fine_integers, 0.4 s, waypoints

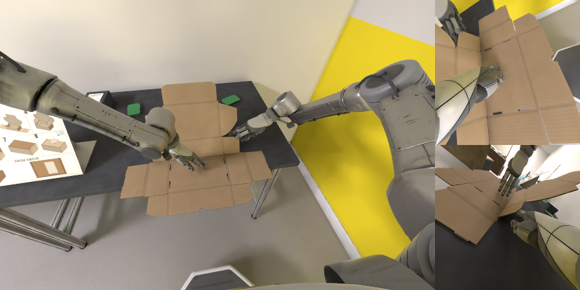R 656 -252 855, 0 11 -99, -1 99 11, 40, tips 30 104 101, 28 155 105, 5 165 110, -19 153 110. L 509 89 894, -16 45 -88, -30 83 47, 42, tips 30 -105 101, 29 -155 104, 7 -169 106, -19 -156 106. Base. Camera 132 -13 1450, 66 -10 -75, -15 -99 0
65558,-25154,85491,156,-31361,-1743,3978,3037,10424,10109,2829,15517,10452,458,16528,10990,-1881,15303,10974,50924,8864,89364,5155,-29283,-7392,4162,3040,-10452,10129,2868,-15539,10429,652,-16929,10563,-1913,-15605,10552,0,0,0

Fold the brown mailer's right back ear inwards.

65677,-25150,85367,161,-31345,-1748,4007,3011,10423,10112,2931,15518,10451,461,16493,11025,-1952,15605,10486,50921,9213,88607,5180,-29087,-7774,3964,3017,-10428,10121,2860,-15558,10412,333,-16409,11172,-1940,-15525,10611,-6,-12,-4
